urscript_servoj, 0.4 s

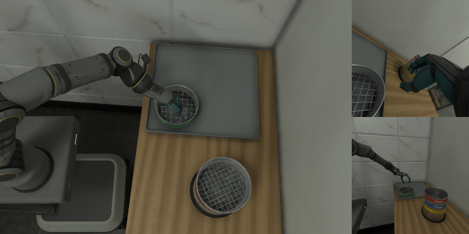R joints -19 21 22 104 104 -65 -66, 518 166 164, 29 -19 -94, 78 -52 35, 35, tips 13 16 104, 17 63 105, 3 63 105. Torso joints 530. Camera 531 -152 943, 0 35 -94, 100 0 0
servoj([-0.3312, 0.3686, 0.3900, 1.8076, 1.8186, -1.1259, -1.1455])
rq_move(144)
set_thumb([0.013, 0.016, 0.104])
set_index([0.017, 0.063, 0.105])
set_middle([0.003, 0.063, 0.105])
set_torso([0.530])

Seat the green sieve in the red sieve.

servoj([-0.5255, 0.5562, 0.4343, 1.7355, 1.7847, -1.2503, -0.9758])
rq_move(143)
set_thumb([0.013, 0.016, 0.105])
